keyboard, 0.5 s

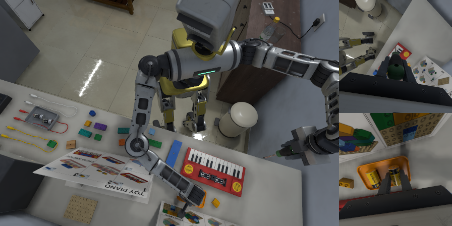R 136 911 -27, 0 100 0, -95 -1 31, 24. L 457 585 116, 0 100 1, 9 1 -100, 33. Base. Camera 937, 5 92 40, 100 -6 0

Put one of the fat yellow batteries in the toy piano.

R> a1 r54 x24 L> x10
